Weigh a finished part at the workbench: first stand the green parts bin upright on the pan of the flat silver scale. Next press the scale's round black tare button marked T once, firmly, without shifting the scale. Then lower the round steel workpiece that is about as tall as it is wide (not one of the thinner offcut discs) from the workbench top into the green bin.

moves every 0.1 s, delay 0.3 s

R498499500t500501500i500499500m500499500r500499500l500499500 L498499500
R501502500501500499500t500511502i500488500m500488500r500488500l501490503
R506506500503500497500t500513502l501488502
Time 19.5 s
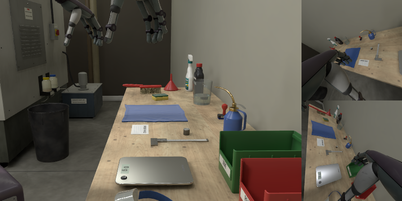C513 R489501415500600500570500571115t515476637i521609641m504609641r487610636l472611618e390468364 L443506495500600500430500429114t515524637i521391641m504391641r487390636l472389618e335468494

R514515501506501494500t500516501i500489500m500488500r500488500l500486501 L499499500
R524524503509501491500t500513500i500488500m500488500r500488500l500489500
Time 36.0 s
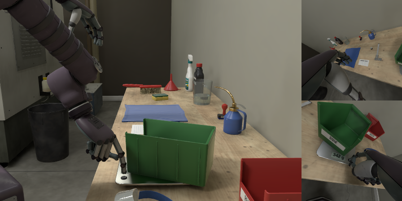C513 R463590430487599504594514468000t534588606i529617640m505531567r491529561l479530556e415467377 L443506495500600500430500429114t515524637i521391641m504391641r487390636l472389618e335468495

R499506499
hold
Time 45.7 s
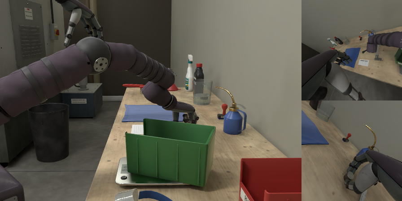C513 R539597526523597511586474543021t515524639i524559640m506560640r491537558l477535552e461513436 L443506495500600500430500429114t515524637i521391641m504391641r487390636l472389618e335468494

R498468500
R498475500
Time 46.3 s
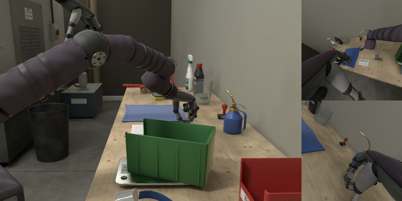C513 R539585526523597511586474543021t515524639i524559640m506560640r491537558l477535552e460508433 L443506495500600500430500429114t515524637i521391641m504391641r487390636l472389618e335468494

R498494495500502500500
R496489488500504501500
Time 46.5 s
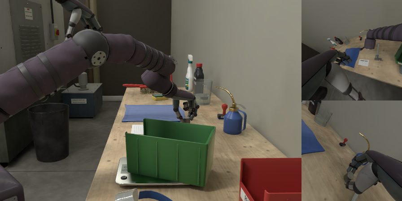C513 R539585526523597511586474543021t515524639i524559640m506560640r491537558l477535552e460508432 L443506495500600500430500429114t515524637i521391641m504391641r487390636l472389618e335468494

R493480477500507502500e492478488
R491473467500509503500e489471482
R489465458500512504500
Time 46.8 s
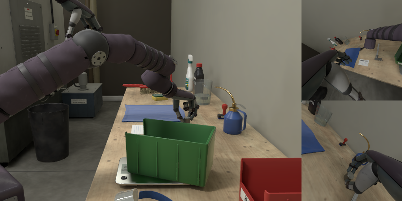C513 R539584526523597511587474543021t515524639i524559640m506560640r491537558l477535552e460508432 L443506495500600500430500429114t515524637i521391641m504391641r487390636l472389618e335468494

R488461451499514505500
R487458449499515505500
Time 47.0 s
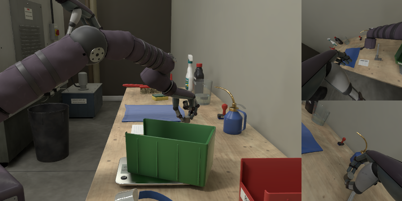C513 R538582522523597511588475540021t515524639i524559640m506560640r491537558l477535552e459505430 L443506495500600500430500429114t515524637i521391641m504391641r487390636l472389618e335468494

R486458447499516505500
R486459446499516506500
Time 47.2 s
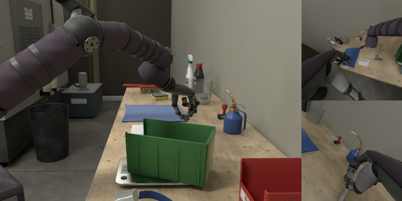C513 R536577516522597509591477534021t515524639i524559640m506560640r491537558l477535552e456498426 L443506495500600500430500429114t515524637i521391641m504391641r487390636l472389618e335468494

R486461445499516506500
R486467442499517506500
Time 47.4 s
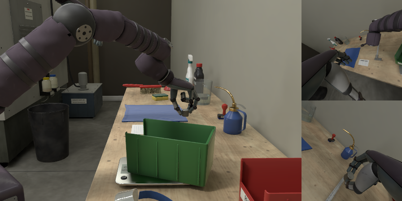C513 R534570507520598508594479525021t515524639i524559640m506560640r491537558l477535552e453492421 L443506495500600500430500429114t515524637i521391641m504391641r487390636l472389618e335468494

R485473440499518506500
R484482437499519507500
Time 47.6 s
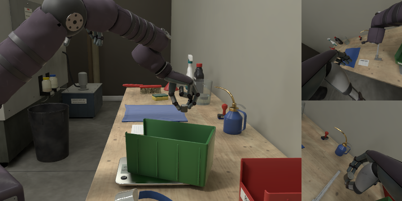C513 R532563498517598506597482516021t515524639i524559640m506560640r491537558l477535552e450486415 L443506495500600500430500429114t515524637i521391641m504391641r487390636l472389618e335468494

R484489435499519507500
R484495434499519507500
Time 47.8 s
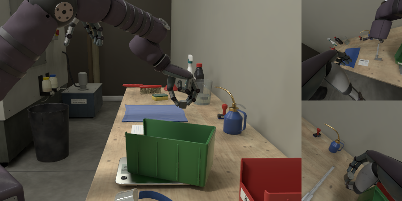C513 R529557488515599504599485507021t515524639i524559640m506560640r491537558l477535552e446482409 L443506495500600500430500429114t515524637i521391641m504391641r487390636l472389618e335468494

R484498435499519507500
R485505437499519507500
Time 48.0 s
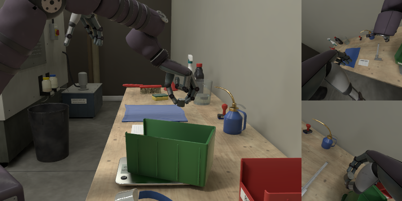C513 R527554480512599503599488498021t515524639i524559640m506560640r491537558l477535552e442478403 L443506495500600500430500429114t515524637i521391641m504391641r487390636l472389618e335468494

R486514443499517506500
R490530459499512504500
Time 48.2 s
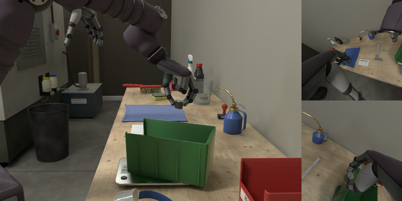C513 R523552466508600502598493484021t515524639i524559640m506560640r491537558l477535552e439476398 L443506495500600500430500429114t515524637i521391641m504391641r487390636l472389618e335468494

R494543477499507502500
R497552491
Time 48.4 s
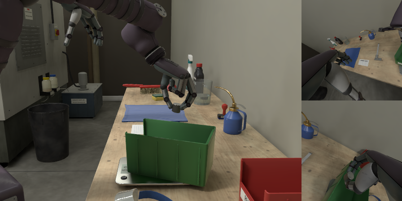C513 R521552458505600501597495476021t515524639i524559640m506560640r491537558l477535552e435474393 L443506495500600500430500429114t515524637i521391641m504391641r487390636l472389618e335468494

R498554498
R498552500
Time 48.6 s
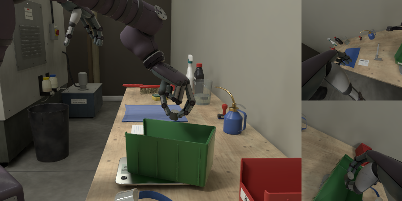C513 R519555448502600501594499466021t515524639i524559640m506560640r491537558l477535552e433473390 L443506495500600500430500429114t515524637i521391641m504391641r487390636l472389618e335468494

R498547500500500500500
R499537499
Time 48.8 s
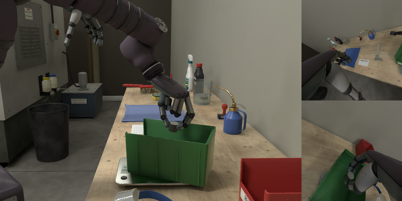C513 R518566444501600500593499462021t515524639i524559640m506560640r491537558l477535552e435474391 L443506495500600500430500429114t515524637i521391641m504391641r487390636l472389618e335468494

R499527500
R498518500
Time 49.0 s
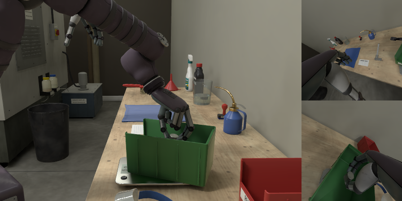C513 R518573444500600500593500462021t515524639i524559640m506560640r491537558l477535552e439476393 L443506495500600500430500429114t515524637i521391641m504391641r487390636l472389618e335468494

R498514500
R498511500
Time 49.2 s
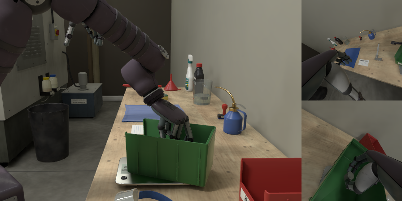C513 R518583444500600500593500462021t515524639i524559640m506560640r491537558l477535552e442478396 L443506495500600500430500429114t515524637i521391641m504391641r487390636l472389618e335468494

R499509500
R499506500
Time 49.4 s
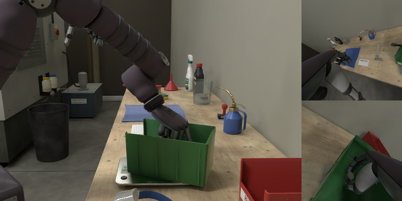C513 R518587444500600500593500462021t515524639i524559640m506560640r491537558l477535552e443479397 L443506495500600500430500429114t515524637i521391641m504391641r487390636l472389618e335468494

hold
hold
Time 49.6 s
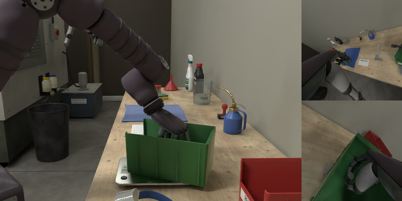C513 R518589444500600500593500462021t515524639i524559640m506560640r491537558l477535552e444480397 L443506495500600500430500429114t515524637i521391641m504391641r487390636l472389618e335468494

hold
Rt500506499i499497499m500497499
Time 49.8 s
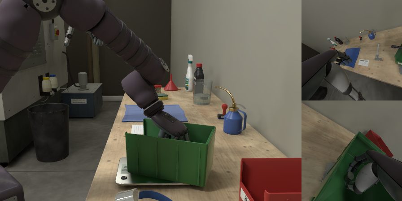C513 R518591444500600500593500463021t515524639i524559640m506560640r491537558l477535552e445480398 L443506495500600500430500429114t515524637i521391641m504391641r487390636l472389618e335468494

Rt500499500i500499500m500499500
Rt500498500i500502500m500502500
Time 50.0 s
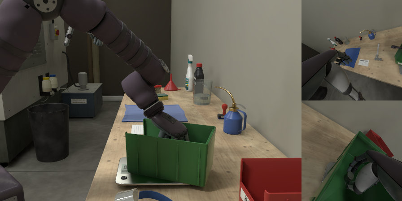C513 R518591444500600500593500462021t515524639i524559640m506560640r491537558l477535552e445480398 L443506495500600500430500429114t515524637i521391641m504391641r487390636l472389618e335468494

Rt500497500i500505500m500505500
Rt500496500i500506500m500505500
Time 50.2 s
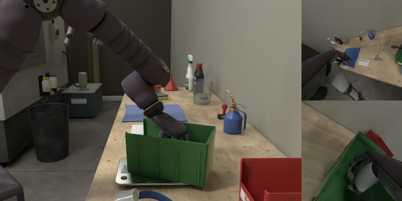C513 R518591444500600500593500462021t515524639i524559640m506560640r491537558l477535552e445480398 L443506495500600500430500429114t515524637i521391641m504391641r487390636l472389618e335468494

Rr500499501l500499501
Rr500498506l501498505
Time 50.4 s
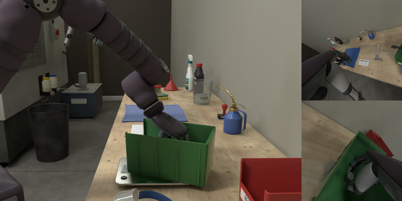C513 R518591444500600500593500462023t514522639i524559640m506561640r491537558l477535552e445480398 L443506495500600500430500429114t515524637i521391641m504391641r487390636l472389618e335468494

Ri500501500r500496508l501498505
R499496499r500497508l501499506
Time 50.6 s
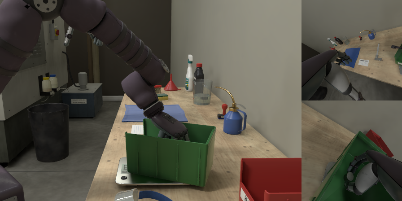C513 R518591444500600500593500462029t514520639i524564640m506565640r491537558l477535552e445480398 L443506495500600500430500429114t515524637i521391641m504391641r487390636l472389618e335468494

R499491499r500498506l500499506
R499482500t501499500m501501500
